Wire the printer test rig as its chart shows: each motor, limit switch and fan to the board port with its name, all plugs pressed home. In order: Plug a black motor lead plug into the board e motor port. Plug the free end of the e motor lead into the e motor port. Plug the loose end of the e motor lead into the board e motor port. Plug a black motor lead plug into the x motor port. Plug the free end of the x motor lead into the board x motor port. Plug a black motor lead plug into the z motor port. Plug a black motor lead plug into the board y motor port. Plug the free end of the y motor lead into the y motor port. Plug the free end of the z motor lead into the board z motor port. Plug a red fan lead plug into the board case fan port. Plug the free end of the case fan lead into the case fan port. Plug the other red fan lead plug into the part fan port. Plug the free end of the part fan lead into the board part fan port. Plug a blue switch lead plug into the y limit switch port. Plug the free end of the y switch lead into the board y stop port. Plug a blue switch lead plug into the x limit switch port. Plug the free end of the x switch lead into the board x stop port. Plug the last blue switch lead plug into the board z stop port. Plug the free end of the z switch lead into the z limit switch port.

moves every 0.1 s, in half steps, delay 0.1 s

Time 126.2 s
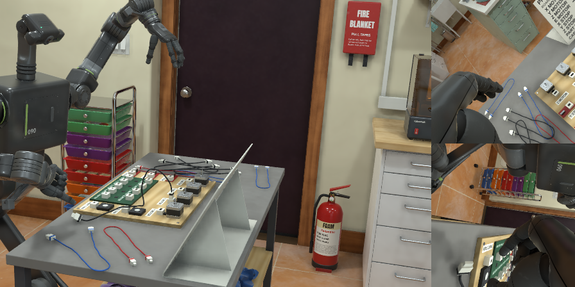C514 R404638626563564545442500582020t515522624i515571626m507543574r490540566l478539559e320609609 L455556753500600501413500548096t515512623i521394624m504394625r487393622l472396602e400534833

B488559479
B487561478
B488559479
B489554481
B491543484
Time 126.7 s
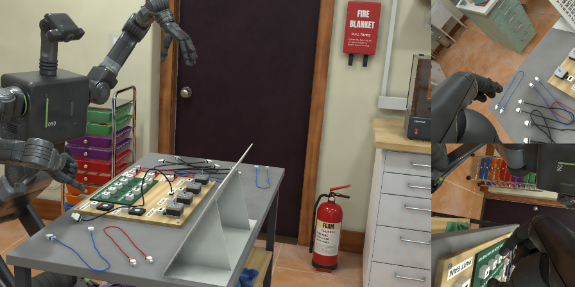C514 R405637652566564540448500586020t515522624i515571626m507543574r490540566l478539559e320609640 L465556776500600500416500555096t515512623i521394624m504394625r487393622l472396602e416533856

B494531489
B497516494
hold
hold
hold
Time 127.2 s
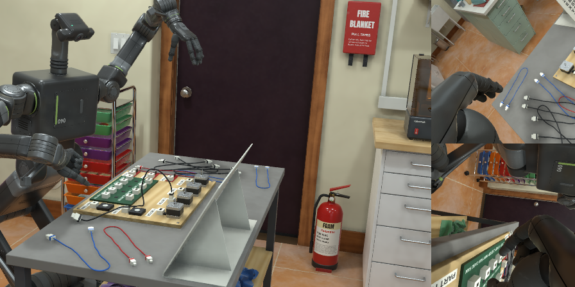C514 R406637661567564538451500587020t515522624i515571626m507543574r490540566l478539559e320609654 L470556783500600500418500557096t515512623i521394624m504394625r487393622l472396602e424533866

hold
hold
hold
hold
hold
